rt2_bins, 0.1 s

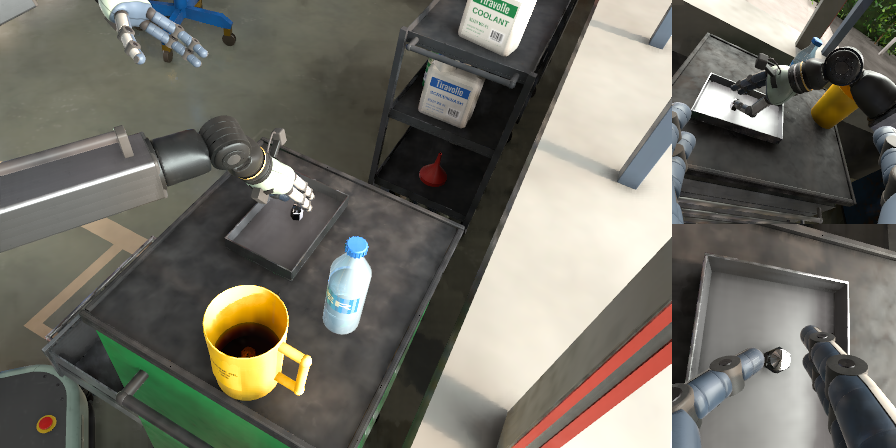R 845 33 1018, 52 24 -82, 74 -60 30, 28, tips 0 -23 144, 12 21 157, -12 22 157. L 663 201 1225, 51 -77 -37, -64 -63 43, 126, tips 0 75 145, 12 -74 147, -12 -74 147. Camera 654 -607 1720, 27 60 -75, 95 -29 10

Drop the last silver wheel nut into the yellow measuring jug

0 127 128 122 128 128 128 200 128 128 128 128 128 128 128 128 128 128 128 128 128 128 128 0 128 128 128 128 128 128 128 128 128
